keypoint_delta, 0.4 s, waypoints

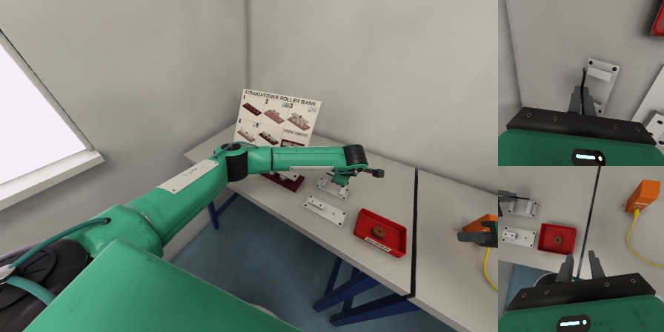R 524 388 165, 12 90 43, 96 0 -29, 30. L 380 513 476, 30 86 40, -53 50 -69, 4. Base. Camera 581, 0 68 73, 100 0 0

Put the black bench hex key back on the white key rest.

R500500500500500500500500500 L501519500502498504497502498 B500500500
